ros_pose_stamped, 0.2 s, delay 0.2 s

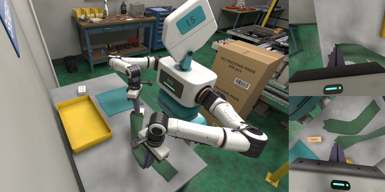R 347 -21 980, -5 13 -99, 74 67 5, 2. L 470 282 982, 6 -4 -100, 14 -99 4, 3. Base. Camera 702 557 1636, -44 -65 -62, -85 53 6
right_pose: {position: {x: 0.3474, y: -0.0207, z: 0.9798}, orientation: {x: -0.401, y: -0.913, z: -0.049, w: 0.049}}
right_gripper: {position: 0.0024}
left_pose: {position: {x: 0.4695, y: 0.2822, z: 0.9816}, orientation: {x: 0.997, y: 0.070, z: 0.028, w: 0.020}}
left_gripper: {position: 0.0026}
base: {forward: 0.0000, left: 0.0000, turn_left: 0.000}

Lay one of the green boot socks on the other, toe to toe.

right_pose: {position: {x: 0.3125, y: -0.0229, z: 0.9398}, orientation: {x: -0.396, y: -0.916, z: -0.046, w: 0.052}}
right_gripper: {position: 0.0000}
left_pose: {position: {x: 0.4237, y: 0.2869, z: 0.9379}, orientation: {x: 0.997, y: 0.075, z: 0.022, w: 0.021}}
left_gripper: {position: 0.0000}
